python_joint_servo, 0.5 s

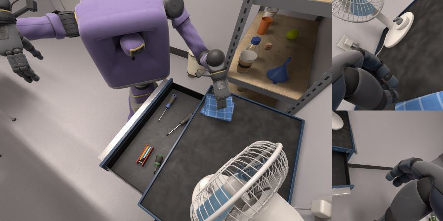R joints 122 59 -75 112 -92 98 -127, 438 -280 477, 0 0 -100, 100 0 0, 83, tips 17 -11 104, 26 92 107, 7 92 107. L joints 32 29 -7 110 21 -85 3, 557 335 202, 22 17 -96, -97 15 -20, 2, tips 17 -31 105, 26 -49 107, 7 -49 107. Torso joints 409. Camera 903 47 772, -55 8 -83, 22 97 -6
right.servo_j([2.124, 1.023, -1.315, 1.961, -1.602, 1.714, -2.216])
right.gripper.move(0.083)
right.move_thumb(0.017, -0.011, 0.104)
right.move_index(0.026, 0.092, 0.107)
right.move_middle(0.007, 0.092, 0.107)
left.servo_j([0.561, 0.501, -0.120, 1.926, 0.375, -1.484, 0.054])
left.gripper.move(0.002)
left.move_thumb(0.017, -0.031, 0.105)
left.move_index(0.026, -0.049, 0.107)
left.move_middle(0.007, -0.049, 0.107)
torso.move(0.409)

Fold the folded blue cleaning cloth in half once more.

right.servo_j([2.123, 1.022, -1.315, 1.959, -1.603, 1.713, -2.217])
left.servo_j([0.362, 0.568, 0.005, 2.054, 0.445, -1.412, 0.037])
